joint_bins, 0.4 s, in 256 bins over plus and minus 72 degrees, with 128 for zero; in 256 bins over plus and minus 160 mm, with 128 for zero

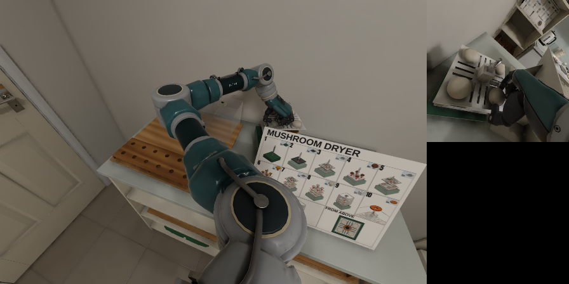R joints 86 37 92 90 -117 -68 56, 43 -678 176, 0 1 -100, -100 -5 0, 22, tips 17 21 107, 17 72 108, 6 45 64, -10 43 57, -22 41 52. Torso joints 740. Base. Head -68 45. Camera 83 -82 614, 26 -65 -71, -93 -37 0

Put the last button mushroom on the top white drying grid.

128 128 128 127 128 128 129 18 128 128 128 128 127 128 128 128 127 128 128 128 127 129 127 128 128 128 128 128 128
